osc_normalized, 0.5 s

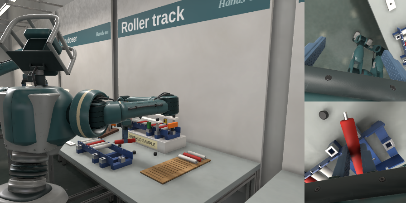R 396 -188 109, 0 0 -100, -80 -60 0, 21. L 362 361 338, 0 -1 -100, 29 -96 1, 110. Base. Camera -658 -664 468, 95 29 -13, 29 -96 1

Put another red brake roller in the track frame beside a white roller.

[-0.056, 0.569, -0.031, -0.005, 0.005, 0.536, 1.00, 0.000, 0.000, 0.000, 0.000, 0.000, 0.000, -1.00, 0.000, 0.000, 0.000]
